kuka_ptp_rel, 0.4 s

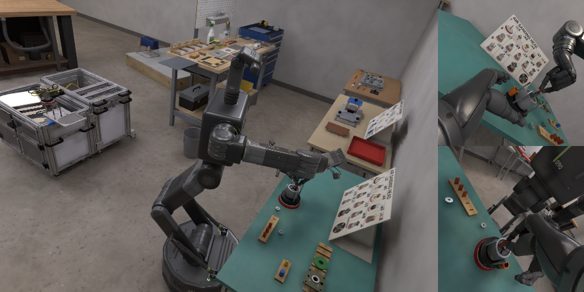R joints 91 1 -109 58 -46 103 43, 399 -1 962, -13 6 -99, -98 -18 12, 0, tips 16 41 124, 16 53 125, 7 45 63, -10 43 56, -22 42 51. L joints -20 13 1 111 96 -38 3, 362 112 903, 19 -98 -9, -98 -19 0, 96, tips 15 12 123, 21 -106 124, 4 -106 125, -13 -107 122, -28 -104 102. Torso joints 347. Base. Camera 105 -1127 1840, -9 82 -56, 97 21 14

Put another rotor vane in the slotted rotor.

R: PTP_REL {A1 -0.77, A2 -2.30, A3 -0.31, A4 -4.20, A5 0.28, A6 3.94, A7 -2.36}
